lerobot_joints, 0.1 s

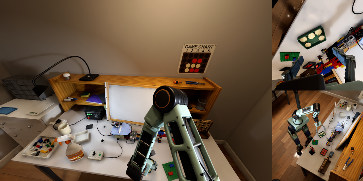R joints -28 52 32 143 -119 65 8, 332 216 98, 61 -6 -79, 28 95 15, 117. Torso joints 404. Base. Head 22 30. Camera 4 169 825, 80 32 -50, 38 -93 0
{"j1.pos": -27.7, "j2.pos": 52.4, "j3.pos": 32.2, "j4.pos": 142.5, "j5.pos": -119.4, "j6.pos": 64.5, "j7.pos": 7.6, "grip.pos": 85, "t1.pos": 404.2, "forward.pos": 0.0, "left.pos": 0.0, "turn_left.pos": 0.0, "pan.pos": 22.0, "tilt.pos": 30.1}

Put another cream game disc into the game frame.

{"j1.pos": -34.5, "j2.pos": 59.1, "j3.pos": 29.0, "j4.pos": 138.7, "j5.pos": -118.5, "j6.pos": 68.2, "j7.pos": 1.9, "grip.pos": 85, "t1.pos": 404.2, "forward.pos": -0.1, "left.pos": 0.0, "turn_left.pos": 0.0, "pan.pos": 22.0, "tilt.pos": 30.1}
